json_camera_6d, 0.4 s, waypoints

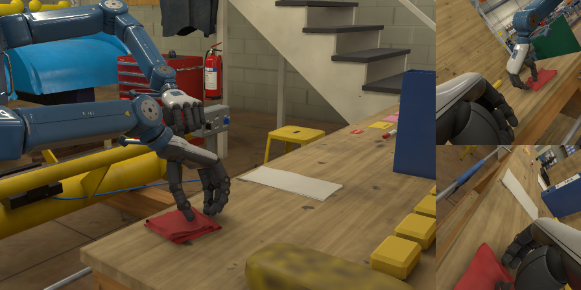R -46 159 1109, 20 98 0, 77 -16 62, 35, tips 21 38 177, 29 94 178, 6 95 178, -18 96 173, -39 99 155. L -108 -1 1384, 19 98 -10, -42 18 89, 0, tips 30 -63 114, 30 -74 177, 9 -62 106, -14 -57 94, -31 -55 85. Camera 1345, -1 -96 -28
{"right": {"position": [-0.046, 0.159, 1.109], "rotation": [-0.603, 0.125, 0.788, 0.773, -0.156, 0.616], "gripper": 0.035, "thumb": [0.021, 0.038, 0.177], "index": [0.029, 0.094, 0.178], "middle": [0.006, 0.095, 0.178], "ring": [-0.018, 0.096, 0.173], "little": [-0.039, 0.099, 0.155]}, "left": {"position": [-0.108, -0.001, 1.384], "rotation": [-0.887, 0.124, -0.445, -0.421, 0.176, 0.890], "gripper": 0.000, "thumb": [0.030, -0.063, 0.114], "index": [0.030, -0.074, 0.177], "middle": [0.009, -0.062, 0.106], "ring": [-0.014, -0.057, 0.094], "little": [-0.031, -0.055, 0.085]}}

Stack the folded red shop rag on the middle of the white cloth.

{"right": {"position": [-0.050, 0.165, 1.105], "rotation": [-0.605, 0.125, 0.786, 0.773, -0.145, 0.618], "gripper": 0.017, "thumb": [0.021, 0.047, 0.177], "index": [0.029, 0.085, 0.178], "middle": [0.006, 0.085, 0.178], "ring": [-0.018, 0.087, 0.173], "little": [-0.039, 0.090, 0.155]}, "left": {"position": [-0.107, -0.001, 1.385], "rotation": [-0.887, 0.124, -0.445, -0.421, 0.176, 0.890], "gripper": 0.000, "thumb": [0.030, -0.062, 0.114], "index": [0.030, -0.075, 0.177], "middle": [0.009, -0.062, 0.106], "ring": [-0.014, -0.057, 0.094], "little": [-0.031, -0.055, 0.085]}}
